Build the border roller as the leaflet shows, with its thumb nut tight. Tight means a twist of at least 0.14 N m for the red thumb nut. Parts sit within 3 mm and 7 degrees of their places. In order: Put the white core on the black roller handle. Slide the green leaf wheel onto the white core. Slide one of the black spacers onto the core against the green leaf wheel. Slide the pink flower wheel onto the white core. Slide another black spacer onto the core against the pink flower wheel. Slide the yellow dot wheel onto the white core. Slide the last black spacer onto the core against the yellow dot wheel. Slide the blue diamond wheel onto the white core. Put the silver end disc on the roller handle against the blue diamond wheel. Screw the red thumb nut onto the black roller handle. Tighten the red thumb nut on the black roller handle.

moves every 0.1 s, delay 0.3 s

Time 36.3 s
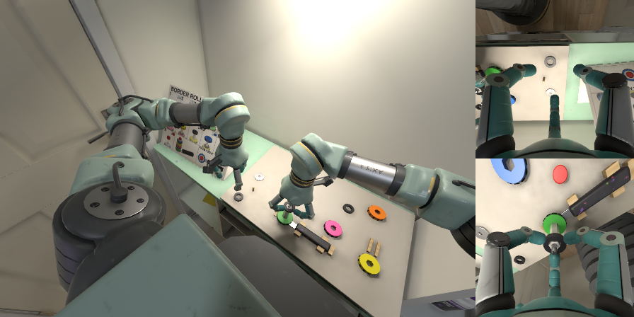C547 R540630319500600500470500405031t500476632i521512632m480512631e592561273 L495617340500600500402500518067t500542646i536479646m464479646e428570353

R500525499
R500534499
R500533499
R500526498
R500518498
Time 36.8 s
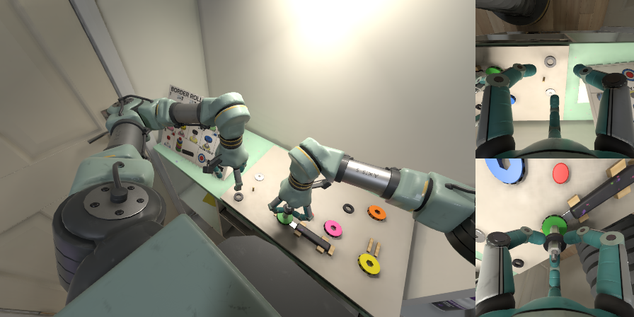C547 R540635320500600500470500405031t500476632i521511632m480512631e591564273 L495617340500600500402500518067t500542646i536479646m464479646e428570353

R500509498
R500504498
hold
hold
hold
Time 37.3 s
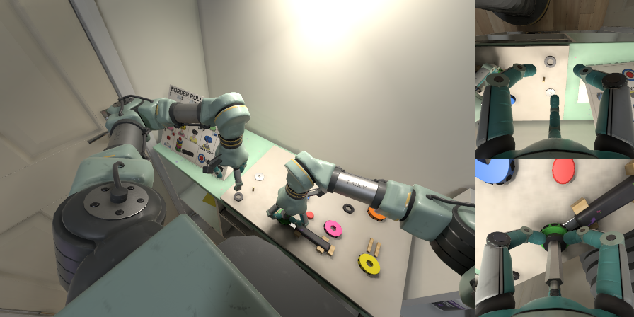C547 R540644319500600500470500405031t500476632i521511632m480512631e590571272 L495617340500600500402500518067t500542646i536479646m464479646e428570353

Lm499500500
Lt500506502i506497502m494497502
Lt500515503i517490503m483491503
Lt500531502i526485502m474485502
Lt500532499i525486499m475486499
Lt500520498i519489497m481489497
Lt500511497
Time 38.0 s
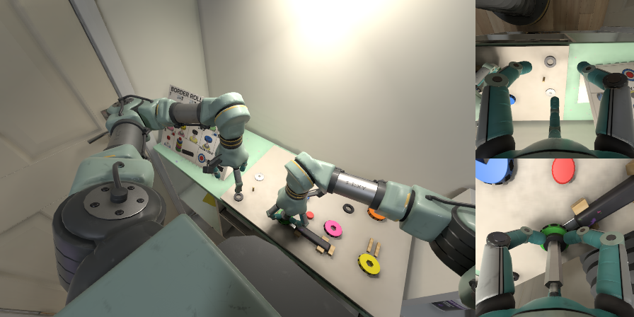C547 R540644319500600500470500405031t500476632i521511632m480512631e590571272 L495617340500600500402500518091t500553649i547473649m453473649e428570353

Lt500506498
hold
Rt500503499i495498498m504498499 Lt500501500
Rt500501499i498499499m501499499 Lt500499500
R500495498t500499500i501500500m499500500
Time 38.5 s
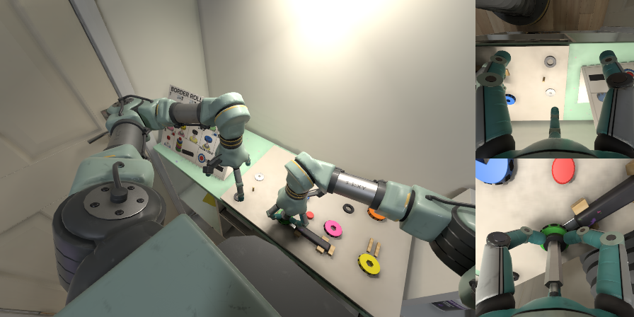C547 R540644319500600500470500405031t500476632i521511632m480512631e590571272 L495617340500600500402500518142t500583646i570459647m429460647e428570353

R500481498500502500500t500498500i502501500m499501500 Lt500499500
R501464498500503500500t500497500i503502500m498502500
R502447498500505500500t500496500i504502500m497502500
R507437498500507500500t500492504i510506508m490506508
R521439497500509500500t500489510i512507512m488507512
